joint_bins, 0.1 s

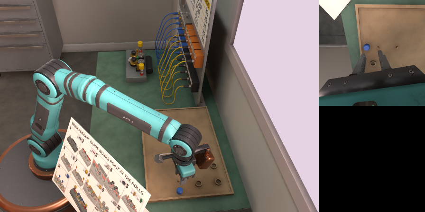R joints 55 20 77 0 83 -48, 518 -653 91, 0 1 -100, 12 99 1, 36. Base. Camera 192 -1101 1018, 32 63 -71, 90 -44 2

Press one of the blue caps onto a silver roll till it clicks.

128 129 129 128 126 126 83 128 128 128
